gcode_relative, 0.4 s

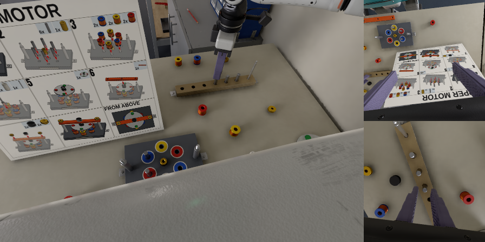R 544 -249 80, 0 0 -100, -86 50 0, 28. L 397 190 478, 0 0 -100, 0 100 0, 128. Base. Head -14 60. Camera 135 -16 509, 49 -12 -87, -24 -97 0

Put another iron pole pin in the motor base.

T1 G91 G1 X-1.1 Y0.2 Z-33.1
